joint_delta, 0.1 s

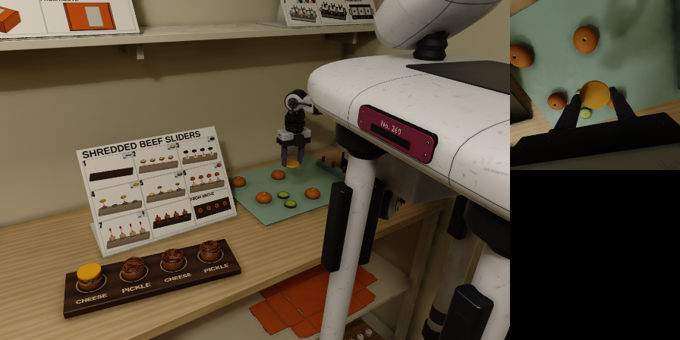R joints 56 100 -88 101 -80 89 -138, 748 -45 117, 1 0 -100, 6 -100 0, 52. Torso joints 649. Base. Camera -354 518 673, 84 -32 -43, -35 -94 2

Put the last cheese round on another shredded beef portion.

R483507507558510495575497
